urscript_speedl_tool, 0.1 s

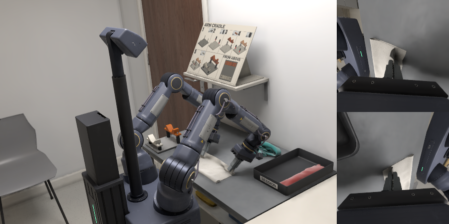R 198 888 1522, -64 77 -3, -69 -59 -42, 2. L 86 889 1703, -40 79 -46, 69 59 42, 2. Base. Camera 913, -4 35 93, 99 11 0

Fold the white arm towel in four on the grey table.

speedl(in_tool([0.004, -0.004, 0.007, -0.02, 0.02, 0.02]), a=5) # right
rq_move(247) # right
speedl(in_tool([0.000, 0.004, 0.000, 0.00, 0.00, 0.00]), a=5) # left
rq_move(249) # left
set_base([0.000, 0.000, 0.00])
